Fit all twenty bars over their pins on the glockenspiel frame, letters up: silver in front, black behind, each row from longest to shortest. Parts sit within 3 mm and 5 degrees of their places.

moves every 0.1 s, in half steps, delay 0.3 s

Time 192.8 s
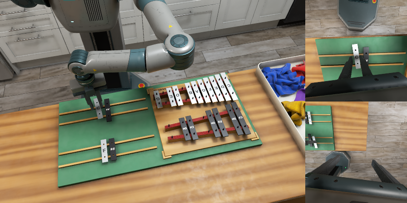C555 R335649395500600500400500494128e288571466 L433720400500600499595500531028e518647406

hold
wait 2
L503506501
L504514503
L504520503
L504522503
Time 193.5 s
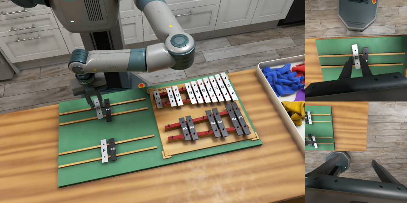C555 R334649395500600500400500494128e288571466 L433720400500600499595500531028e518647406

L502514504
hold
hold
hold
L501500502500500500472
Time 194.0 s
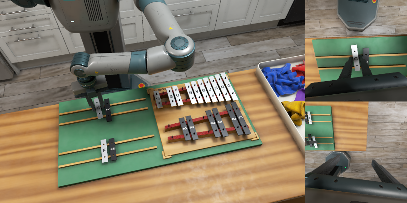C555 R334649395500600500400500494128e288571466 L434724400500600500595500531028e518650406

hold
hold
hold
hold
hold
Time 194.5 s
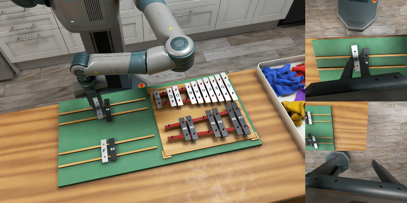C555 R334649395500600500400500494128e288571466 L433724400500600500595500531021e518650406

L503482501
L507466501500498500500
L523446504500482500500
L543438508500460500500
L570442512500432500500
L591452512500410500500
L605468513500396500500e597476552
L611478512500392500500
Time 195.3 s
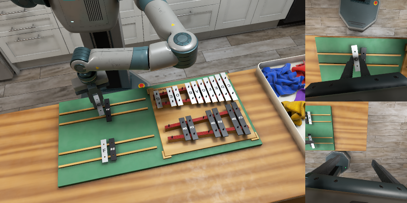C555 R334649395500600500400500494128e288571466 L438715401500600499590500544021e524644409

L614488513502390499500
L614492513503390501500
L615496515500390500500
L615498515500390500500
L615500515500390500500e584502587
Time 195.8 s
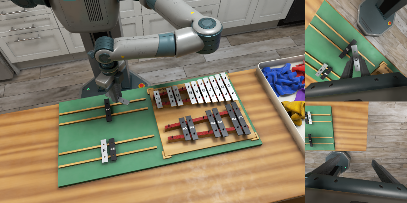C555 R335649395500600500400500494128e288572466 L461710403500600499532501595021e546641423

L614500513502390499500e577496588
L613500516502390499500
L614500517500390500500
L615500519500390500500
L614500517500390500500
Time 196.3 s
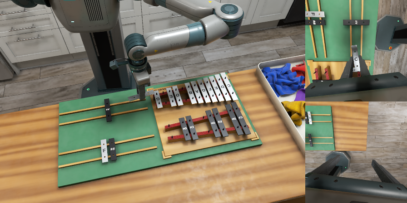C555 R335649395500600500400500494128e288571466 L486709406500600500450500587021e565641442

L612498517502390499500
L609498516502392499500
L601500513500408500500
L589504513499430498500
L565510510499458498500
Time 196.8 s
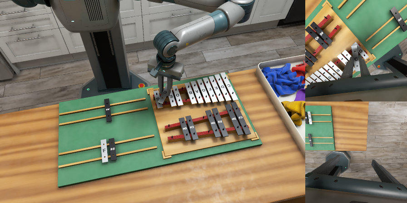C555 R335649395500600500400500494128e288571466 L511710409499600500402499521021e578642465

L542514507
L521512505
hold
hold
hold
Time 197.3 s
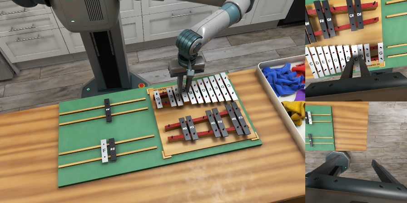C555 R335649395500600500400500494128e288571466 L527712411500600500402500480021e582644476

hold
hold
L498498501
hold
hold
L498498501
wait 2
L498500501
L498502501e499494494
L496508502
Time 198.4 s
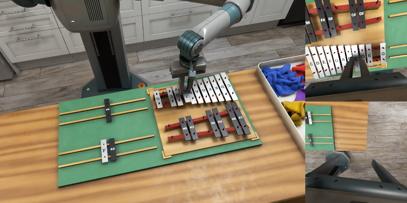C555 R335649395500600500400500494128e288571466 L527712411500600500402500480021e582644476

L496512502
L496516502
L498516501
hold
L498504501
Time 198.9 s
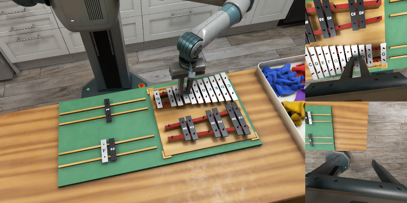C555 R335649395500600500400500494128e288570466 L527715411500600500402500480021e582644476

L498500501
hold
hold
L498498501500500500515
L498498501500500500507
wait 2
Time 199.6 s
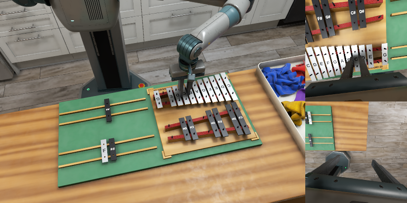C555 R335649395500600500400500494128e288570466 L527716411500600500402500480021e582644476

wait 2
Re504512500 L494480501e499506494
L482462501
L447458495
L410468490
L379482484
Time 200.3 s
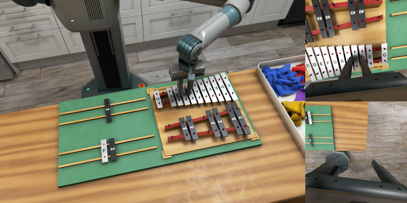C555 R335649395500600500400500494128e288572466 L526715411500600500402500480028e582645475

L367492481
L362496482e435494376
L362498482e427490378
L362498482
L364498481
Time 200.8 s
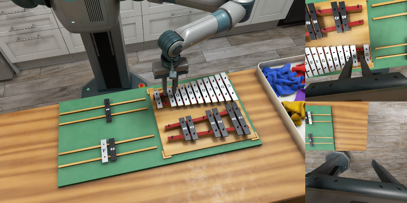C555 R335649395500600500400500494128e288572466 L502710407501600500402501480028e573643453

L365500478
L366504480
L365508482
L368512483
L378522485
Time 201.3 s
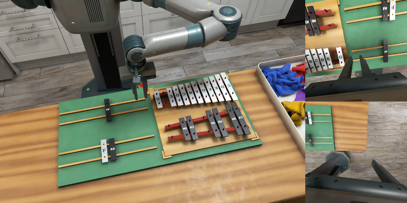C555 R335649395500600500400500494128e288572466 L472710402501600500402501480028e552642428

L392532486e402516437
Re502496495 L423538492e431522460
L455538497
L482528501
hold
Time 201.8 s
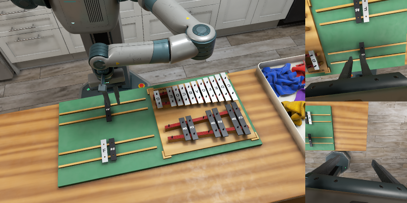C555 R334649395500600500400500494128e288572466 L448715399501600500402501480028e530645412

hold
hold
hold
hold
hold
